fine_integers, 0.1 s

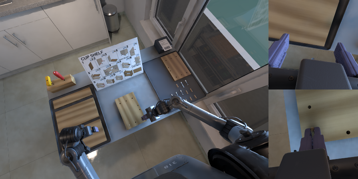R 253 -118 35, 1 60 -80, 100 1 2, 6. L 300 242 150, 0 0 -100, 0 -100 0, 94. Base. Camera 209 -21 902, 30 -13 -94, -40 -92 0
25274,-11823,3472,-18421,-18782,-6356,640,29998,24193,15015,31415,-1,-1,9400,0,0,0

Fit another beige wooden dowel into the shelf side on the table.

25268,-11823,3272,-18513,-18711,-6385,1640,29999,24210,15040,31416,0,1,9400,14,-3,2
